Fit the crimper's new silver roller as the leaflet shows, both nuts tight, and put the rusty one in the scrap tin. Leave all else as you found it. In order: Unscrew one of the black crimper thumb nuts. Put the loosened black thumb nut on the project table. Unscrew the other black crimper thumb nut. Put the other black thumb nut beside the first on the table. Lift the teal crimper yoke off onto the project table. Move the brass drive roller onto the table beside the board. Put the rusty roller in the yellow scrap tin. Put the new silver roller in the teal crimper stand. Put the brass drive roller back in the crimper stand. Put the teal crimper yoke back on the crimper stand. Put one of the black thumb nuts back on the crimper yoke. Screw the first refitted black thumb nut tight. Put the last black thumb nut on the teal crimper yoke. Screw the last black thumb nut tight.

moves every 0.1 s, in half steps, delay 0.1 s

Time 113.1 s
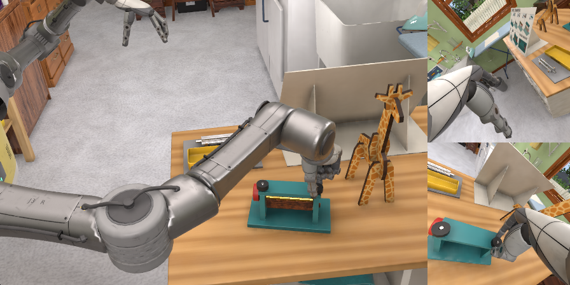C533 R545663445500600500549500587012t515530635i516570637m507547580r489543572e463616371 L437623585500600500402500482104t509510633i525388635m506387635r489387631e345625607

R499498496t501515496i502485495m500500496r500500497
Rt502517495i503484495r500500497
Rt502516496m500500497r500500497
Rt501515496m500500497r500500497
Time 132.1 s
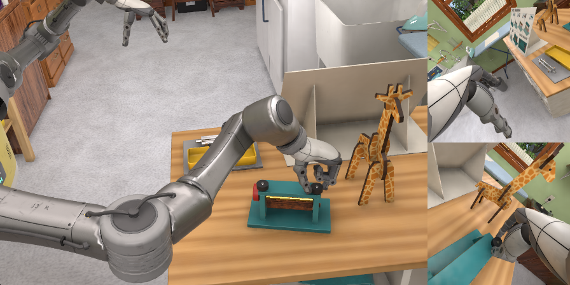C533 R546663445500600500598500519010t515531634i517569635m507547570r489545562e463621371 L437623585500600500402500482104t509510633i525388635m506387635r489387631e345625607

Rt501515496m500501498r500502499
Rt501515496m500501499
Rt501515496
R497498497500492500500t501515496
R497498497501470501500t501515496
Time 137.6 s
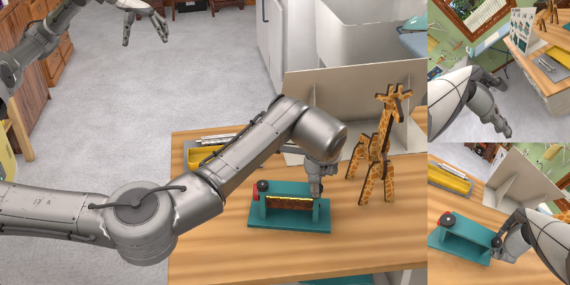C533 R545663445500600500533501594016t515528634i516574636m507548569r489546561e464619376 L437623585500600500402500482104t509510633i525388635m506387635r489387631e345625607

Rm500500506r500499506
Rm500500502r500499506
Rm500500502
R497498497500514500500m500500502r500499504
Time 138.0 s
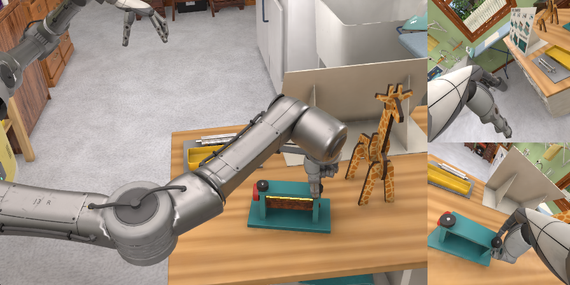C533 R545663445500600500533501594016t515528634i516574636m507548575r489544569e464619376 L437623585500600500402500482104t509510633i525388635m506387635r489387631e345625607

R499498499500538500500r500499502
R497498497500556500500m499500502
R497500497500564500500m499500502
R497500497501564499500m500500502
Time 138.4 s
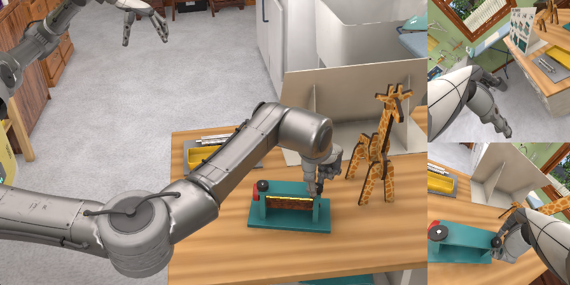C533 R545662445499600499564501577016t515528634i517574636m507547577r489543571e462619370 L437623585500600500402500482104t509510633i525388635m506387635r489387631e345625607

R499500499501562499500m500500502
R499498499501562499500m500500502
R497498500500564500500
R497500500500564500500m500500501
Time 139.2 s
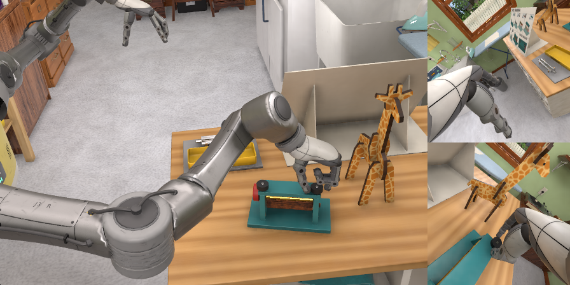C533 R546662445500600501600500494016t515528634i517574636m507547580r489543571e464622376 L437623585500600500402500482104t509510633i525388635m506387635r489387631e345625607

R497500497499562501500
R497500497497564500500
R497498497497564500500
R496498499499564501500
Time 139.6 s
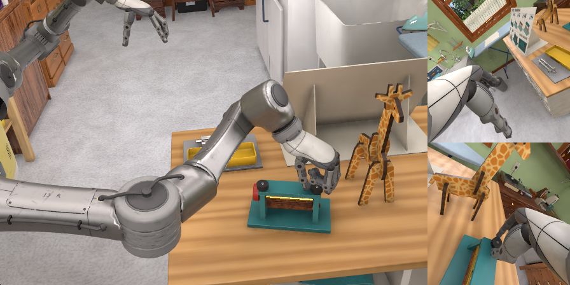C533 R546662445500600501587500450016t515528634i517574636m507547580r489543571e465623388 L437623585500600500402500482104t509510633i525388635m506387635r489387631e345624607

R496498499499564501500
R497498497500476500500
hold
hold
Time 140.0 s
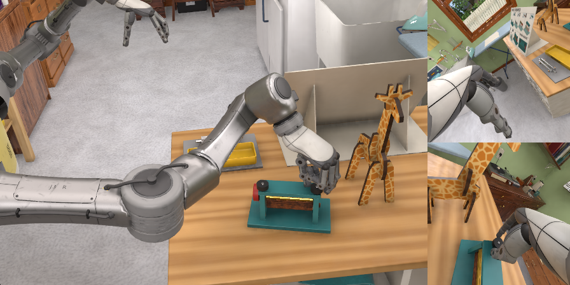C533 R546662444501600501586500449016t515528634i517574636m507547580r489543571e465624388 L437623586499600500402499482104t509510633i525388635m506387635r489387631e345625607

hold
R499500501
R500500500500498500500t500497500i500503500e501496504
R499498496500494500500t499494500i500506500e501494499
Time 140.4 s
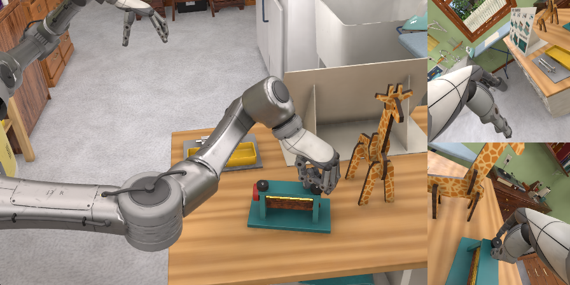C533 R546663445500600501587500450017t515527634i517575636m507547580r489543571e465623389 L437623586500600500402499482104t509510633i525388635m506387635r489387631e345625607

R497498494500492500500t499491500i500509500e500494494
R497498497500492500500e499498496
R499498499500492500500
R499498499500492500500
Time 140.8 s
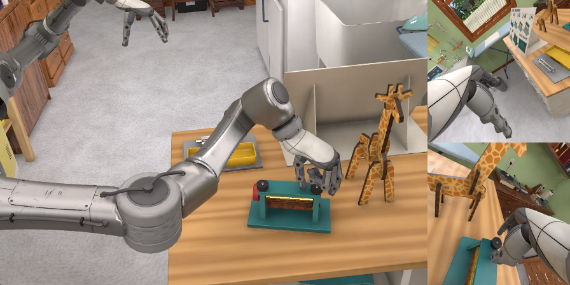C533 R546662445500600501589500455030t513519634i517583636m507547580r489543571e465623387 L437623585500600500402500482104t509510633i525388635m506387635r489387631e345625607

R497498497500492500500
R497498497501492499500
R497498497501492499500
R497498497500492500500
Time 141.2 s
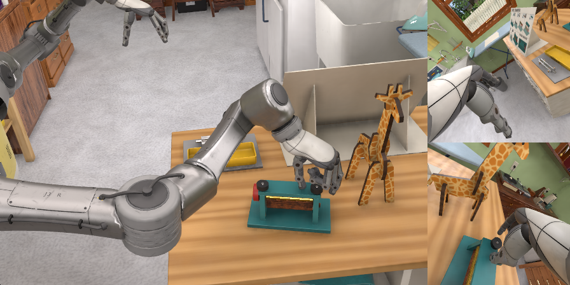C533 R546662444501600501592500460030t513519634i517583636m507547580r489543571e465623384 L437623585500600500402500482104t509510633i525388635m506387635r489387631e345625607

R499498499
hold
hold
hold
hold
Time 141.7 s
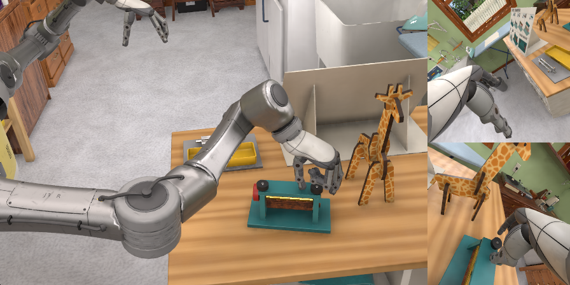C533 R546662445500600501593500462030t513519634i517583636m507547580r489543571e465623384 L437623585500600500402500482104t509510633i525388635m506387635r489387631e345625607

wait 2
R497498497500508500500
R497498497500524500500
R499498499500538500500
R499498499500542500500
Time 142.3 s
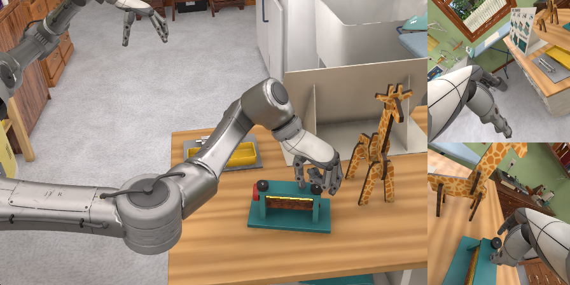C533 R546662444501600501586500448030t513519634i517583636m507547580r489543571e465623389 L437623585500600500402500482104t509510633i525388635m506387635r489387631e345625607

R496500499500542500500
R496500499500542500500
R497498497499536499500
hold
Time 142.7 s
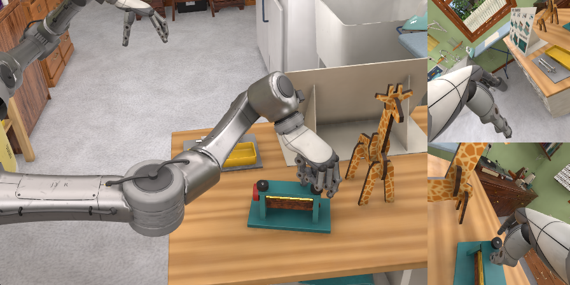C533 R546662445501600501567500426030t513519634i517583636m507547580r489543571e466623399 L437623585500600500402500482104t509510633i525388635m506387635r489387631e345624607

hold
hold
hold
hold
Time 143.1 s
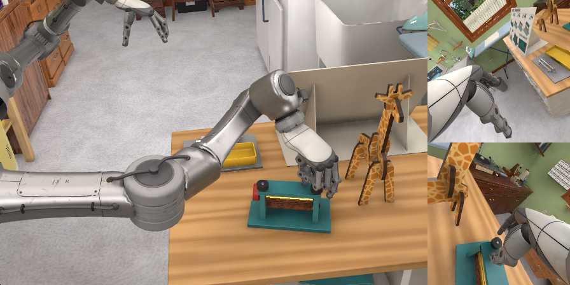C533 R546662445501600500566500425030t513519634i517583636m507547580r489543571e466623400 L437623585500600500402500482104t509510633i525388635m506387635r489387631e345624607

R496498499
hold
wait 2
Rt501504500i500496500
Rt501506500i500494500
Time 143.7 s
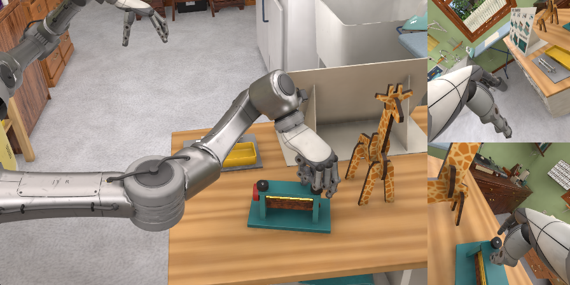C533 R545662445501600500566499425029t513519634i517583636m507547580r489543571e466623399 L437623585500600500402500482104t509510633i525388635m506387635r489387631e345625607

Ri500494500
Rt501504500i500494500
Rt501504500i500494499
Ri500493499
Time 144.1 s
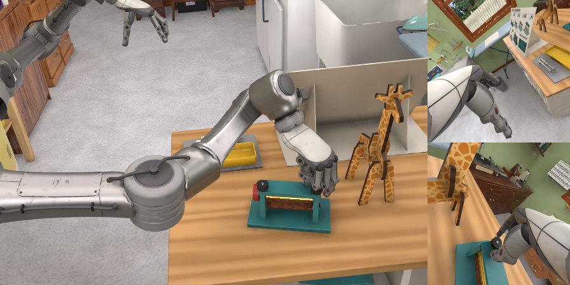C533 R545662445501600500566499425019t514526634i517575636m507547580r489543571e466623399 L437623585500600500402500482104t509510633i525388635m506387635r489387631e345625607

Rt501504500i500494500
Rt501504500
Rt501504500i500501500
Rt501504500
Rt500502499i500495499
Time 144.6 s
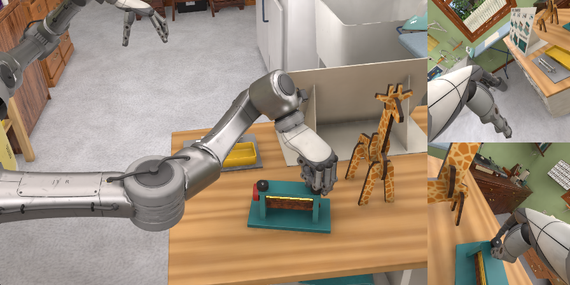C533 R545662445501600500566499425013t515530634i517572635m507547580r489543571e466623399 L437623585500600500402500482104t509510633i525388635m506387635r489387631e345625607

Rt501507498i501489498m500500498r500500498
Rt501512496i502484496m500500496r500500497
Rt501513496i502484495r500500497
Rt501513497m500500497r500500497
Rt501513497m500500497r500500497
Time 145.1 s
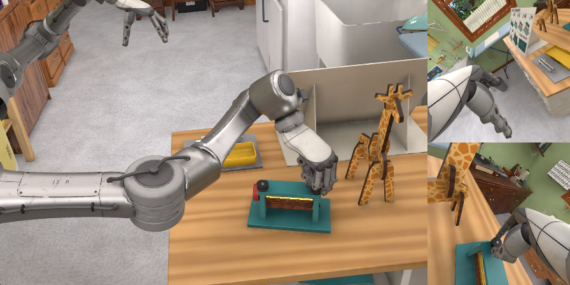C533 R545662444501600500566499425011t515531634i517569635m507548576r489543568e466623399 L437623585500600500402500482104t509510633i525388635m506387635r489387631e345625607

Rt501513497m500500497r500500497
Rt501513497m500500497r500500497
Rt501513497m500500497r500501497
Rt501513497m500500497r500501497
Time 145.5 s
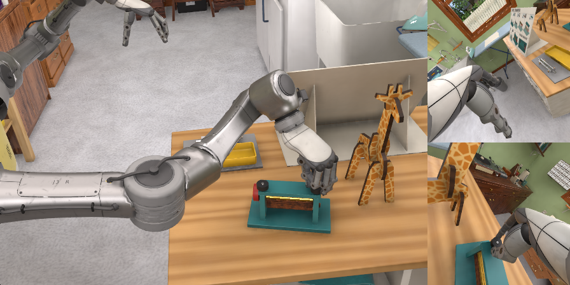C533 R546662445501600500566499425011t515531634i517569635m507548572r489544564e466623399 L437623585500600500402500482104t509510633i525388635m506387635r489387631e345625607

Rt501513497m500500497
Rt501513497m500500497r500501498
Rt501513497m500501498
Rt501513497r500501499
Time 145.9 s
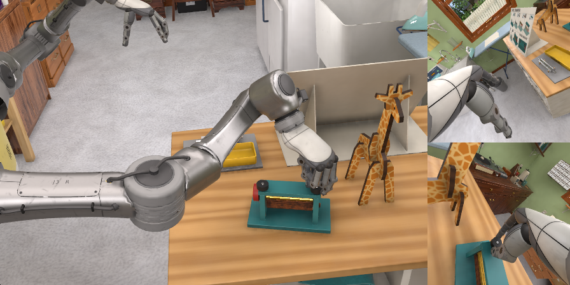C533 R545662445501600500566499425011t515531634i516569635m507549568r489546561e466623399 L437623585500600500402500482104t509510633i525388635m506387635r489387631e345625607

Rt501513496r499502499
Rt501513496
R497498497501486501500t501513496
R499498499501458501500t501513497
R499498496500434500500t501512497
R499498496500426500500t501513497
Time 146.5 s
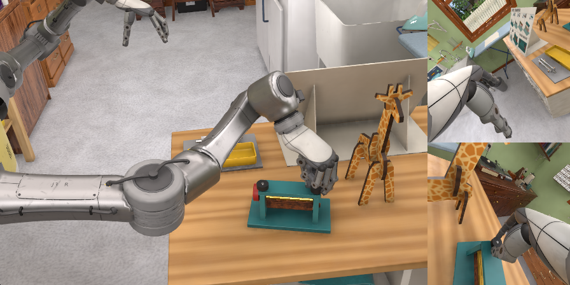C533 R546662445500600501579500439011t515531634i516569635m507549568r488547560e465624391 L437623585500600500402500482104t509510633i525388635m506387635r489387631e345625607

R499498496500424500500t501513497
R497498497503424500500t501513497
R497498497503424500500t501513496
R499498496503424500500t501513497
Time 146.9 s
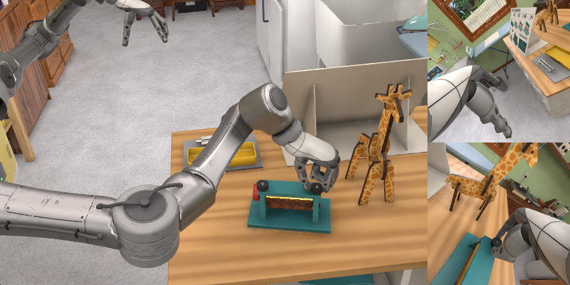C533 R546662445500600500600500490011t515531634i516569635m507549568r488547560e463625376 L437623585500600500402500482104t509510633i525388635m506387635r489387631e345625607

R499498496503424500500t501513497
R499498496503424500500t501513497
R499498496501428501500t501513497
R499498496501430501500t501513496
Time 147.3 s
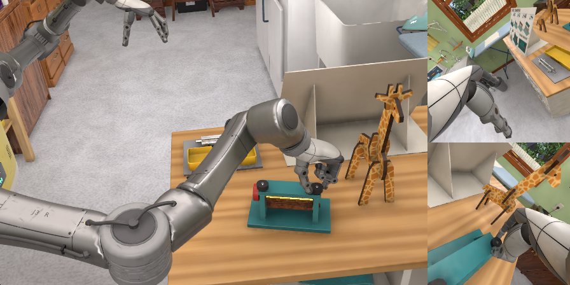C533 R546662445500600500590500544011t515531634i516569635m507549568r488547560e462624369 L437623585500600500402500482104t509510633i525388635m506387635r489387631e345625607

R499498496503430500500t501513497
R499498496503432500500t501513496
R499498496501432501500t501513497
R500498497500432500500t501513497
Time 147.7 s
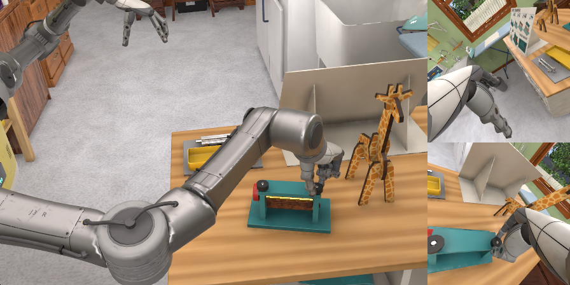C533 R546662445499600500557500582011t515531634i516569635m507549568r488547560e463622372 L437623585500600500402500482104t509510633i525388635m506387635r489387631e345625607

R499498499500452500500t501512497
R497498497501480501500t501513496
Rt501514496i502486496
Rt501513496
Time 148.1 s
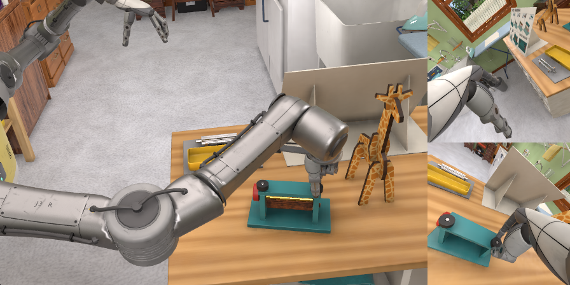C533 R546662445499600500533500595011t515531634i516569635m507549568r488547560e464621378 L437623585500600500402500482104t509510633i525388635m506387635r489387631e345625607

R497498497500500500500t501513497
Rt501513497
R497496497t501513497
Rt501513497
R497496497t501513496
R497494497t501513496
R499494499t501513496
R497498497t500513497
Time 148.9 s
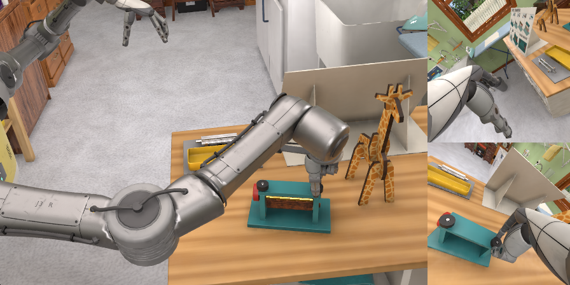C533 R546662445499600500533500595011t515531634i516569635m507549568r488547560e464620378 L437623585500600500402500482104t509510633i525388635m506387635r489387631e345625607

Rt500513497
Rt500513497
Rt500513496
Rt500513496
Rt500513496
Rt500513497
Rt500513497
Rt500513497
Rt501513497
Rt501513496
Rt501513496
Rt501513496
Rt501513497
Rt501513497
R497498497t501513497
Rt501513497
Rt501513497
Rt501513496
Rt501513496
Rt501511497i502488497
Rt500504499i501495499
Rt500499500i500501500
hold
Rt500499500
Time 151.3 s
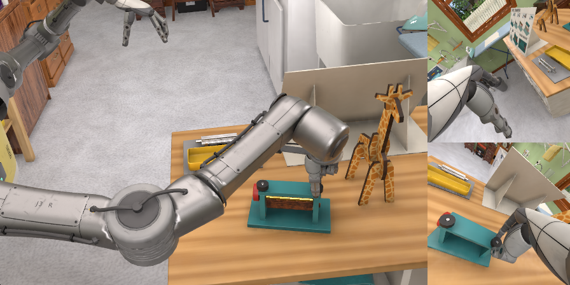C533 R546662445499600500533500595014t515529634i516571636m507549568r488547560e464621378 L437623585500600500402500482104t509510633i525388635m506387635r489387631e345625607

Rt500499500i500501500
Rt500497500i500502500
Rt499494500i500507500m500500502r500499503
Rt499492500i500509500m500499507r500499505
Rt499492500i500509500m500498508r500499506
Rm500499508r501499506
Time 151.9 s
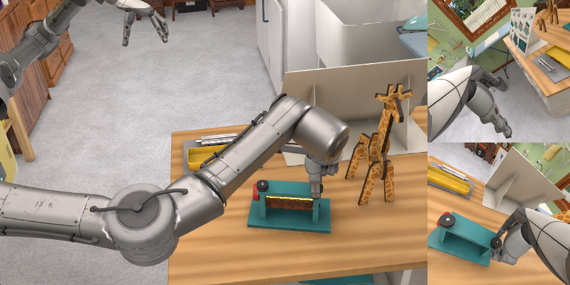C533 R546662445499600500533500595024t514522634i516579636m507548573r488546564e464621378 L437623585500600500402500482104t509510633i525388635m506387635r489387631e345625607

Rm500500505r501499505
Rm500500503r501498504
hold
Rm500500501
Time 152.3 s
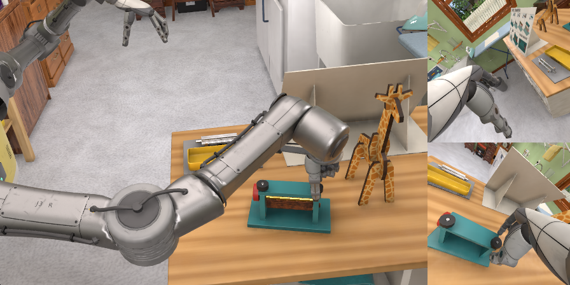C533 R546662445499600500533500595030t513519634i516583636m507547579r490544571e464621378 L437623585500600500402500482104t509510633i525388635m506387635r489387631e345625607

hold
hold
R497498497500512500500
R497498497500536500500
R499498496500556500500r500500501
